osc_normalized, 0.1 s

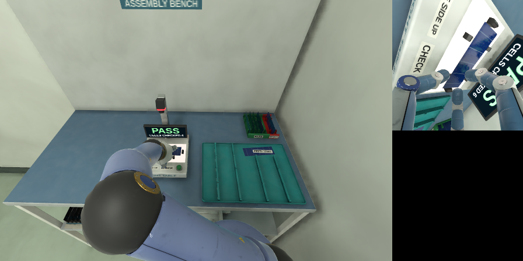R 501 286 95, 57 -1 -82, 82 -1 57, 28, tips 0 -23 146, 19 11 146, -19 11 146. Base. Head 0 46. Camera 21 152 737, 70 0 -72, 0 -100 0

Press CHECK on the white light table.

[0.006, 0.008, 0.000, 0.000, 0.000, 0.000, 0.60, 0.000, 0.000, 0.000, 0.000, 0.000, 0.000, 0.000, 0.000, 0.000, 0.000, 0.000, 0.000, 0.000, 0.000]
